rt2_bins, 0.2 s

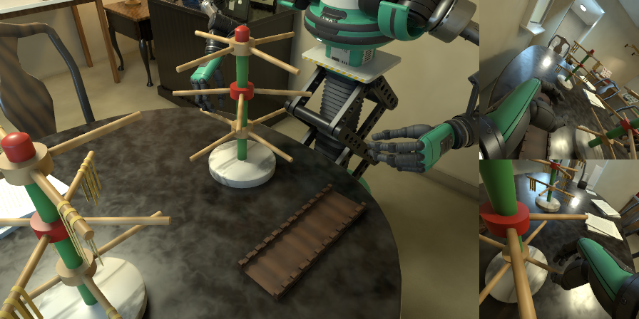R 532 -31 155, -3 33 -94, 100 10 0, 20, tips 15 29 125, 24 64 126, 6 64 126, -10 40 66, -22 39 60. L 446 405 226, 42 -86 -28, -90 -43 -1, 30, tips 15 -25 124, 24 -69 126, 6 -69 125, -10 -41 66, -22 -39 59. Base. Camera 1019 674 627, -50 -61 -61, -78 63 0

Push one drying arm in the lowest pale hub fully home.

0 128 128 128 128 128 128 202 128 128 128 128 128 128 128 128 128 128 128 128 128 128 128 128 130 126 126 127 128 177 128 128 128 128 128 128 128 128 128 128 128 128 128 128 128 128 128 128
